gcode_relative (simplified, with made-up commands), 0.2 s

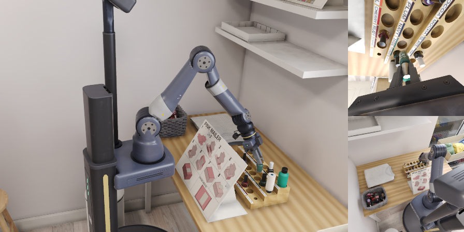R 520 -248 162, 29 -44 -85, 83 55 0, 19. Base. Camera -482 -1271 1034, 42 80 -44, 89 -45 4

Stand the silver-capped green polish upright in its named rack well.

G91 G1 X-0.6 Y-0.4 Z-17.4 A0.0 B0.0 C0.0 S14.3
